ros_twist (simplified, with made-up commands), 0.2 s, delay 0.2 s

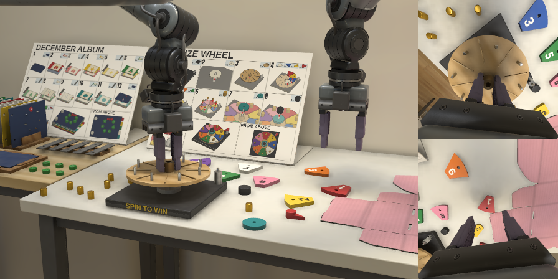R 439 -324 111, 0 0 -100, 3 -100 0, 61. L 269 -1 75, 0 0 -100, 71 -70 -1, 23. Base. Camera -765 -542 421, 89 39 -24, 40 -92 -1

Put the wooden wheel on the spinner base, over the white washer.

right_twist: {linear: {x: 0.000, y: 0.000, z: 0.000}, angular: {x: 0.00, y: 0.00, z: 0.00}}
right_gripper: {position: 0.061}
left_twist: {linear: {x: -0.002, y: 0.004, z: -0.001}, angular: {x: 0.00, y: 0.00, z: 0.00}}
left_gripper: {position: 0.000}
cmd_vel: {linear: {x: 0.000, y: 0.000}, angular: {z: 0.00}}
